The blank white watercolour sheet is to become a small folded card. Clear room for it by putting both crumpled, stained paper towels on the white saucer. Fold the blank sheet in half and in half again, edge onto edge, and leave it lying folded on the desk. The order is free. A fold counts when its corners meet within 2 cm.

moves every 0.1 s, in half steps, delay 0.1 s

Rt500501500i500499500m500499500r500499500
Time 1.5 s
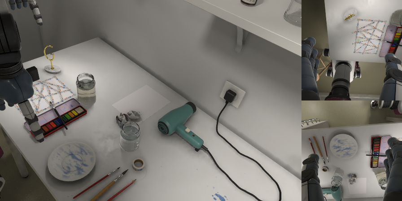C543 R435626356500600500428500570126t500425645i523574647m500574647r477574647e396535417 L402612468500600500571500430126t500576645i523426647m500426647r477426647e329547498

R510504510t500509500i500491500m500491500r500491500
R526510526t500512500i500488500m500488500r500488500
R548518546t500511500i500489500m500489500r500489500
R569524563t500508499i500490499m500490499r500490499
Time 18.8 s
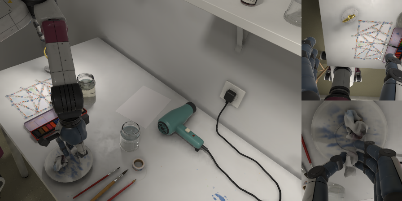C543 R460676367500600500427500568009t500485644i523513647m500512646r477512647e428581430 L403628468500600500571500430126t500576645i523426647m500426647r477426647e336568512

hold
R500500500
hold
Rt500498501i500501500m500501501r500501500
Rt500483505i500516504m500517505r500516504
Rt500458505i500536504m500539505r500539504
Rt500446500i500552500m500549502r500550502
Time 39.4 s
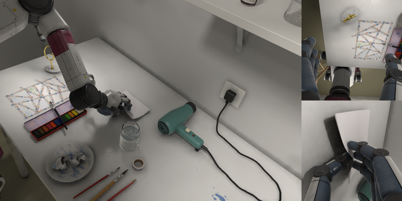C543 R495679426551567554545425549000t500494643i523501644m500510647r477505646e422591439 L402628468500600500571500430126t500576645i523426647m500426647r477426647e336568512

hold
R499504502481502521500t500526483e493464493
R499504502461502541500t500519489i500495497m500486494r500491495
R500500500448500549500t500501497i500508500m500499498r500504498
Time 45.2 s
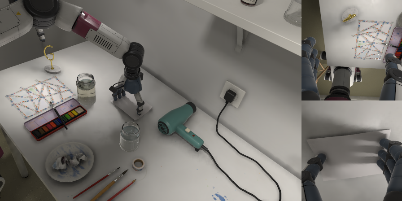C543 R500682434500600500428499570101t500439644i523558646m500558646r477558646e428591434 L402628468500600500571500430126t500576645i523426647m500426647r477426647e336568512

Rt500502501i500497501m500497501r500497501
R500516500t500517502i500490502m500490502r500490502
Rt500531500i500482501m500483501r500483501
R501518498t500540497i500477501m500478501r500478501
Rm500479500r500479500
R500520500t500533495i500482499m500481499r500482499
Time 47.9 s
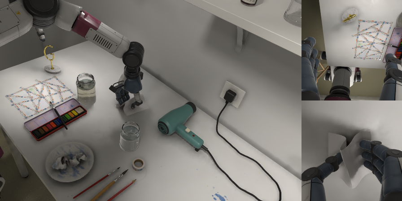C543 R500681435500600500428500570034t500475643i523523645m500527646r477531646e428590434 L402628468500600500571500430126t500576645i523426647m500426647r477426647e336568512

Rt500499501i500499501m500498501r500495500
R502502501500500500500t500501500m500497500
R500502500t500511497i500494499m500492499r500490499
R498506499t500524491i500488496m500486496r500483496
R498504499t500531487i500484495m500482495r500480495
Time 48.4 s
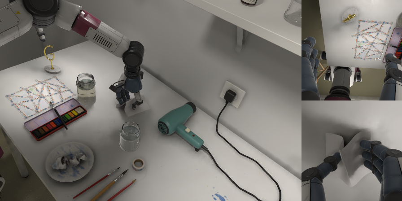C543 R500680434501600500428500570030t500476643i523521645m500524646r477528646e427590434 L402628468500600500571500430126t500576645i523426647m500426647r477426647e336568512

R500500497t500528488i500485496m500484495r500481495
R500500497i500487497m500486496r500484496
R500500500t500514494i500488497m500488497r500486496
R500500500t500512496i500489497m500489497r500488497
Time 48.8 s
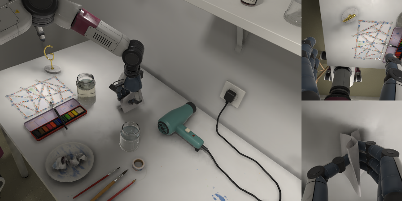C543 R500679434501600501428500570001t500495636i523512643m500514643r477516644e427589434 L402628468500600500571500430126t500576645i523426647m500426647r477426647e336568512

R500500500i500489497m500489497r500489497
R500502500t500512495i500489496m500488497r500490497
R500502500t500513494i500488496r500490497
R501502498m500487496r500489497
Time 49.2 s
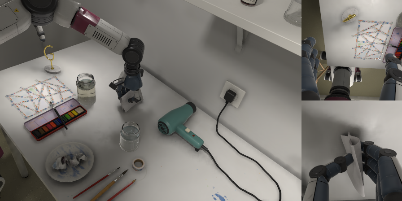C543 R500677434501600501428500570000t500496637i523510644m500513644r477512643e427588434 L402628468500600500571500430126t500576645i523426647m500426647r477426647e336568512

R500500497t500514493i500487495
Rm500486495r500488496
R500498500t500515493i500487495
Rt500515492
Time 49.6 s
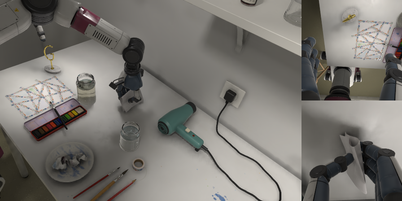C543 R500677434500600500428500570000t500496638i523509645m500512645r477511645e427588434 L402628468500600500571500430126t500576645i523426647m500426647r477426647e336568512

R500500500t500516492m500485494r500488495
Rt500516491i500486494
Rr500487495
Rt500517491m500484493
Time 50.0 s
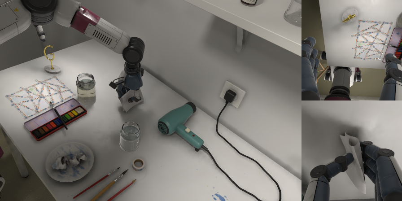C543 R500676434500600500428500570000t500496639i523509646m500513646r477511645e426587434 L402628468500600500571500430126t500576645i523426647m500426647r477426647e336568512

hold
hold
Ri500486494m500483493
hold
Rt500517490r500486494
R500504500i500485493
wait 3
Rt500514492i500488495m500486494r500489495
Rt500497500i500503499m500500498r500503499
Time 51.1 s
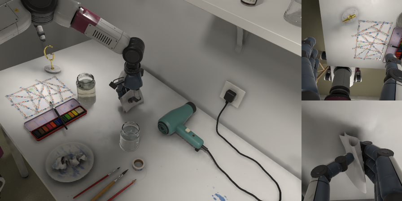C543 R500677434500600500428500570000t500496639i523509646m500513646r477511645e427588434 L402628468500600500571500430126t500576645i523426647m500426647r477426647e336568512

Rt500474505i500520501m500518500r500520501
Rt500465506i500523501m500525500r500526501
Rt500463504i500526500m500526500r500525500
Rt500470501i500519499m500515500r500516500
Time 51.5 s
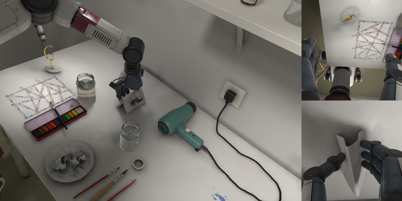C543 R500677434500600500428500570047t500468645i523531647m500534647r477534647e427588434 L402628468500600500571500430126t500576645i523426647m500426647r477426647e336568512

R500500500t500483500i500510499m500505500r500505500
Rt500498500i500502500
Rt500505500i500498500m500499500r500498500
Rr500498500
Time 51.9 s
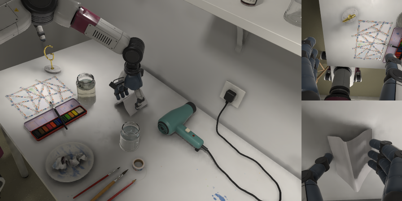C543 R500677434500600500428500570065t500456645i523540646m500539646r477539646e427588434 L402628468500600500571500430126t500576645i523426647m500426647r477426647e336568512

hold
hold
Rt500502500
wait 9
R502494501t500508500i500493500m500492500r500492500
R504488505500496500500t500512500i500488500m500488500r500488500
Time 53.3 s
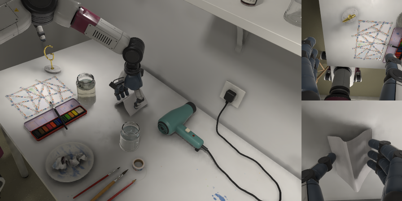C543 R500677434500600500428500570060t500460645i523539646m500539646r477538646e427588434 L403628468500600500571500430126t500576645i523426647m500426647r477426647e336568512

R505486506t500512500i500488500m500488500r500488500
R505488506499496502500t500504500i500497500m500498500r500498500
R505488506499494502500t500509498i500496499m500496499r500496499
R505488506500494500500t500503500i500497500m500497500r500497500
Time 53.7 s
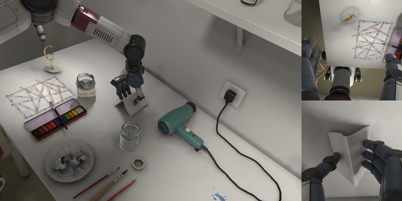C543 R501674436500600500426500567040t500471645i523528646m500529646r477528646e427587434 L403628468500600500571500430126t500576645i523426647m500426647r477426647e336568512

R504488505t500504500i500496500m500495500r500495500
R503492502500498500500i500496501
R502496501t500511497i500495499m500495499r500495499
Rt500500501i500499500m500499500r500499500
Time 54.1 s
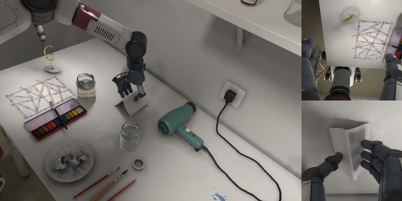C543 R502672436500600500424500565030t500476644i523524646m500523646r477523646e427587433 L403628468500600500571500430126t500576645i523426647m500426647r477426647e336568512

hold
Ri500501501
hold
Rt500499500
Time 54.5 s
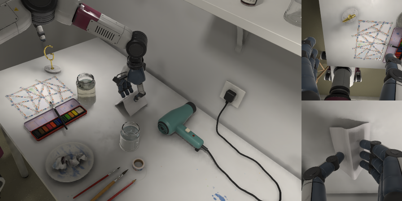C543 R502672436500600500424500565030t500475645i523524647m500523646r477523646e427587433 L403628468500600500571500430126t500576645i523426647m500426647r477426647e336568512

Rr500501500
Rt500506500i500495500m500496501r500496501
hold
Ri500494500m500495500r500495500
Rt500506500i500494500m500494500r500494500
Rt500506500i500495500m500494500r500494500
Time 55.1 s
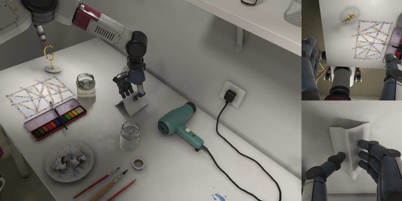C543 R502672436500600500424500565021t500480645i523519647m500519647r477519647e427587433 L403628468500600500571500430126t500576645i523426647m500426647r477426647e336568512

Rt500506500i500494500m500494500r500494500
Rt500507499i500494499m500494499r500493499
Rt500503499i500498499m500498499r500497499
Rt500515494i500492497m500492497r500491497
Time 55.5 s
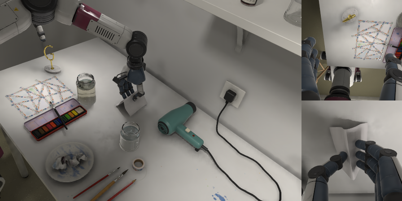C543 R502672436500600500424500565013t500483646i523515647m500514647r477514647e427587433 L402628468500600500571500430126t500576645i523426647m500426647r477426647e336568512

Rt500526487i500486494m500486494r500485494
Rt500533480i500481492m500482492r500481491
Rt500529482r500483492
Rt500526484i500484493
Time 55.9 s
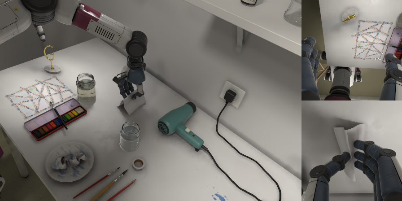C543 R502671436500600500424500565003t500490643i523511646m500511645r477509645e427587433 L402628468500600500571500430126t500576645i523426647m500426647r477426647e336568512

Rt500524485m500485494r500487494
R500502500
R500498500
R500494500
R500494500
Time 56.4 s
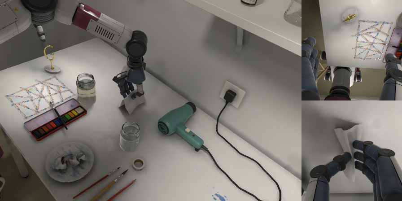C543 R502671436500600500424500566002t500491643i523510646m500511645r477508645e427586433 L402628468500600500571500430126t500576645i523426647m500426647r477426647e336568512

R500496500
R500496500i500487494
Rt500524486
hold
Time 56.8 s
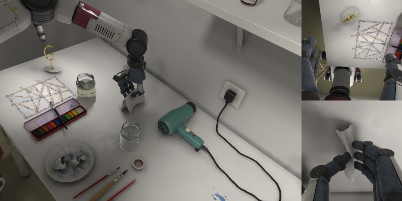C543 R502670436500600500424500566002t500491643i523510646m500511645r477507645e427586433 L403628468500600500571500430126t500576645i523426647m500426647r477426647e336568512

Rm500486495r500489495
Rt500523486
hold
Rt500523487i500488494
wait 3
R500498500r500490495
Rt500522487i500488495
hold
hold
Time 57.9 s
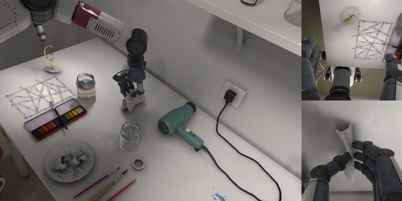C543 R502669436500600500424500566003t500491643i523510646m500511645r477507645e427586433 L402628468500600500571500430126t500576645i523426647m500426647r477426647e336568512

R500482500502506501500t500525485i500486493m500485494r500488494
R502466501503518500500m500484494
R503468500506542499500t500526484
R502486501509562501500
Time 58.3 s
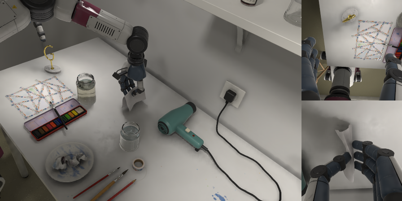C543 R502664436500600502435499576002t500491643i523509646m500511645r477507645e426583433 L402628468500600500571500430126t500576645i523426647m500426647r477426647e336568512

R503496500512574501500
R504498501512576501500
R502496501512576501500e494492501
R502500501512576501500
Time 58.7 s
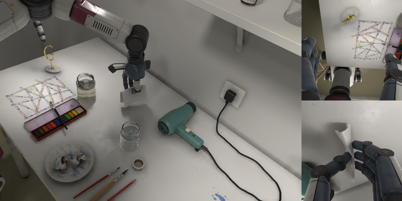C543 R503664437502600509477492597002t500491643i523509645m500511646r477507645e425583433 L402628468500600500571500430126t500576645i523426647m500426647r477426647e336568512

R503502500513578499500
R504500501516576499500r500487494
R502500501519574497500
R502500501525572493500
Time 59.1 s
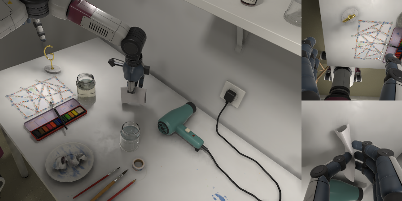C543 R504664437509598517531481593002t500491643i523509645m500511646r477507645e422582435 L403628468500600500571500430126t500576645i523426647m500426647r477426647e336568512

R502504501535560485500
R502508501546544473500
R500514500554524462500m500483493
R498518499555508456500e515482479
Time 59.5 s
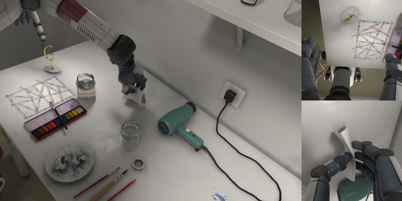C543 R504665438536584540557446562002t500492643i523508645m500512646r477508645e419574434 L402628468500600500571500430126t500576645i523426647m500426647r477426647e336568512

R499524494553502452500e531520487
R498530489547502454500e539550496
R486532475525502471500
R471534465506500492500
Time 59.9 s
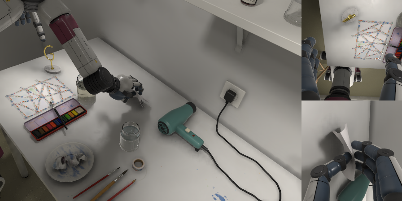C543 R504670437556557560539418541002t500492642i523508645m500512646r477508645e425581433 L403628468500600500571500430126t500576645i523426647m500426647r477426647e336568512

R465534463495498504500
R466538464490498510500
R473534469486500512500
R478526475485500514500
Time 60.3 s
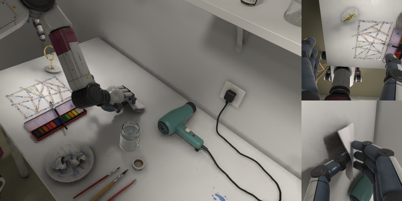C543 R496678428553562557542422545002t500492643i523509645m500511646r477508645e426583433 L403628468500600500571500430126t500576645i523426647m500426647r477426647e336568512

R488514486
R495506497495500504500
hold
R500502503499500502500
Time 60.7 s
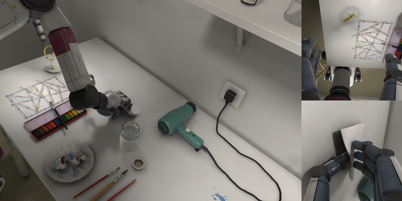C543 R494679426551566555545425549002t500492643i523509645m500511646r477508645e426583433 L403628468500600500571500430126t500576645i523426647m500426647r477426647e336568512

R502502501
hold
R500502503489500512500t500522487i500489495m500486494r500489495
R498502503471500531500t500509495i500498498m500495497r500498498e474474509
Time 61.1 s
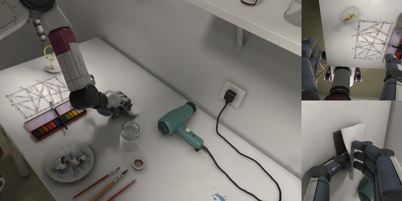C543 R494680426550567554546426549002t500491643i523509645m500511646r477508645e426582433 L402628468500600500571500430126t500576645i523426647m500426647r477426647e336568512

R498502503455500544500t500492501i500508501m500506500r500509501
R500500500447498548500t500487502i500511501m500509501r500512501e476488513
R502502497448498547500t500488501i500511502m500510501r500512501
R502506497449500545500t500489501i500508501m500507501r500510501
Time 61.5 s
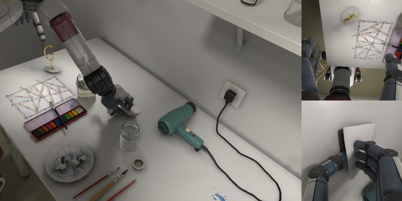C543 R494680426522594525564467569019t500482644i523519646m500520647r477519646e421579435 L402628468500600500571500430126t500576645i523426647m500426647r477426647e336568512

R501508498454500541500t500490501i500505501m500503500
R500508500460500536500t500492501m500499500
R498506499472502527500t500499500m500498500
R498510499485502514500t500502500i500500501
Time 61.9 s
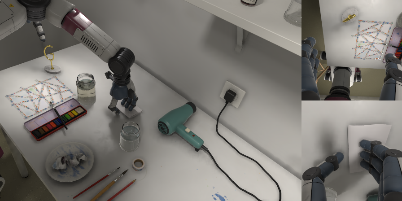C543 R494680425498600498568502573032t500474645i523524646m500523647r477524647e423590438 L402628468500600500571500430126t500576645i523426647m500426647r477426647e336568512

Rt500504500m500497499r500500501
Ri500500501
Ri500499501m500497499r500499500
R497512500497498505500t500504500i500498501m500495500r500496500
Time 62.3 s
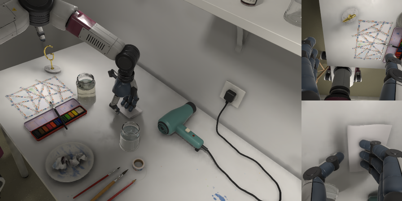C543 R494680425497600497569504573028t500477645i523522646m500522646r477523647e423591438 L402628468500600500571500430126t500576645i523426647m500426647r477426647e336568512

R501510506488498514500t500505500i500490501m500489500r500489500
R506508509477500526500t500505500i500490501
R509508511472500529500t500505500i500497501m500495500r500495500
R509510511471500528500t500505500i500498501m500498500r500497500
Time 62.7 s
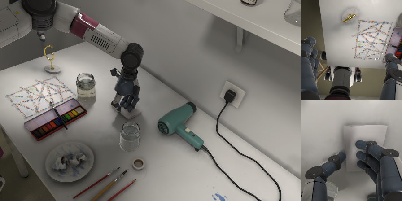C543 R495680427484597484566523571012t500482645i523511645m500512646r477513647e429598435 L402628468500600500571500430126t500576645i523426647m500426647r477426647e336568512

R506508512472500527500t500501500i500502502
R508510510476500524500t500508497i500499500m500497499r500496499
R505510506483500520500t500503500i500503502m500501501r500501501
R504508505490500515500t500508497i500501501m500499500r500498499
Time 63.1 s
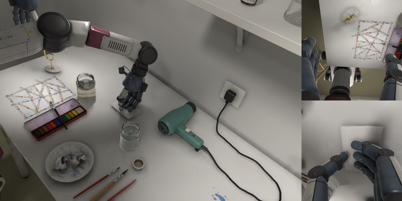C543 R497680428470590468562544565005t500486644i523507644m500509645r477509646e440612424 L402628468500600500571500430126t500576645i523426647m500426647r477426647e336568512

R499506502492500511500t500498501i500505503m500503502r500503501
R497506498495500507500t500499501i500506503m500504502e532542440
Ri500507503r500504502e514520473
R496504499i500508503m500505502r500504502
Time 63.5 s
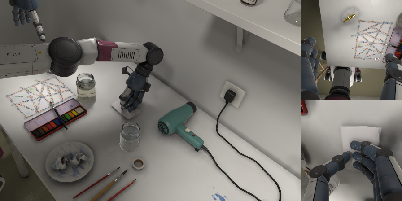C543 R497680428466586463559550563004t500487645i523507645m500509646r477510646e447620413 L402628468500600500571500430126t500576645i523426647m500426647r477426647e336568512

Ri500508503r500504501
Ri500509503
R500508503504500501500m500505502e493492517
R499508504510500497500i500510504r500504501e469462559
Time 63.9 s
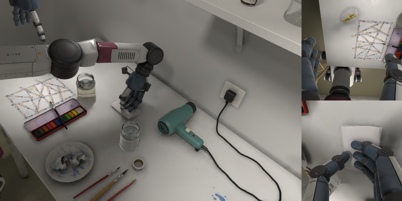C543 R497680428466586463559550563006t500487645i523508645m500510646r477511646e446619414 L402628468500600500571500430126t500576645i523426647m500426647r477426647e336568512

R496508499513500492500i500510504
R492506497515500489500i500511504r500504502
R493506495518500485500i500511504m500505502
R492508494521500480500i500511504
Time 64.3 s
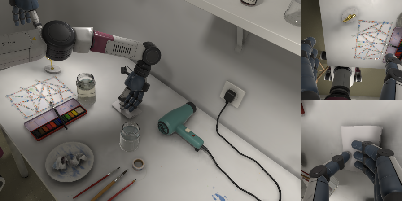C543 R497680428472592472563540567006t500487645i523509646m500511647r477512646e437607428 L402628468500600500571500430126t500576645i523426647m500426647r477426647e336568512

R492510494526500477500i500511504
R492510494527500475500i500511504
R492512494526500477500i500511504m500504501
R491514496526500477500i500511504r500502501
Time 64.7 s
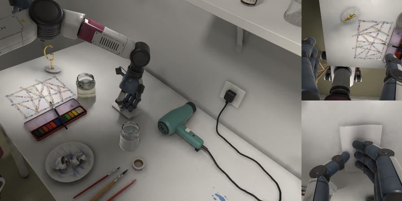C543 R496680427488599489568516572007t500487645i523511646m500512647r477512647e427595436 L402628468500600500571500430126t500576645i523426647m500426647r477426647e336568512

R492516497527500475500i500511504
R492516497527500475500e479452502
R495516497521500480500m500501500
R496516499510500490500i500511503m500498499r500501500
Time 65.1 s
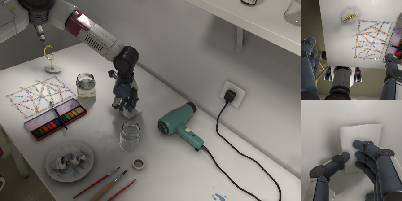C543 R495680426505600508568490572009t500488644i523512647m500515648r477513647e423585437 L402628468500600500571500430126t500576645i523426647m500426647r477426647e336568512

Rt500498501i500510503m500497499
Rm500497499r500499500
R500514503r500498500
Rt500496502i500508503
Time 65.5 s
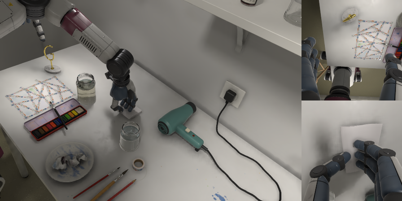C543 R495680426508599510568487572006t500489644i523513647m500512647r477514648e422585437 L402628468500600500571500430126t500576645i523426647m500426647r477426647e336568512

R500520503r500497499
R502526504t500495502
R501530506i500508503r500497499
R501534506r500497499
R502538504t500495502r500497499
